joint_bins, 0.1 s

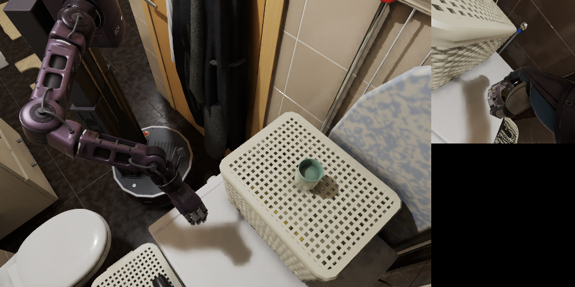R joints 56 91 -80 89 50 -39 65, 422 -568 206, 5 -4 -100, 77 -64 7, 53, tips 12 10 105, 18 75 106, 3 76 105, -10 73 102, -23 72 91. Torso joints 835. Camera 536 -828 1011, -7 51 -86, 100 7 -4

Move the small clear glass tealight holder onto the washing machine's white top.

119 119 124 117 115 138 145 121 128 128 128 128 128 128 128 128 128 128 128 128 128 128 128 128
